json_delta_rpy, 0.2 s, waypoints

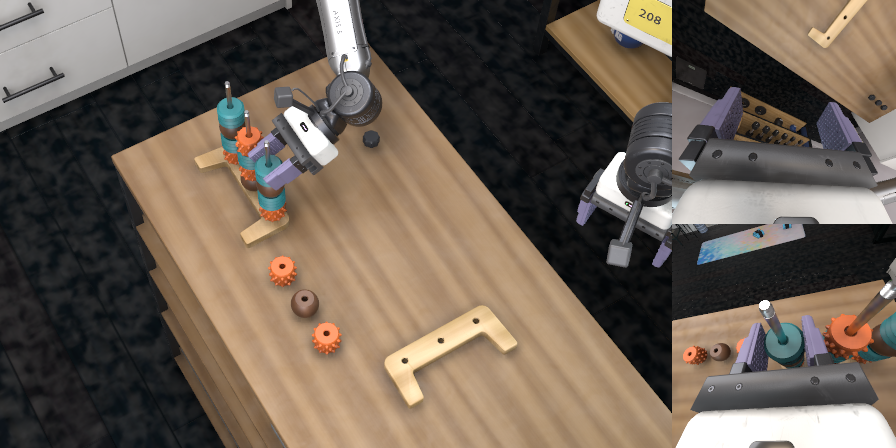R 565 -442 145, 82 -38 -42, -42 -91 0, 42. L 508 89 385, 0 0 -100, 0 -100 0, 94. Camera 1292 206 1516, -44 -31 -85, -58 81 0

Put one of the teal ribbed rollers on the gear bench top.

{"right": {"position": {"x": 0.0, "y": 0.0, "z": 20.5}, "grip": 0.30}, "left": {"position": {"x": -0.1, "y": 0.0, "z": 0.0}, "rotation": {"roll": 0.0, "pitch": 0.0, "yaw": 0.1}}}
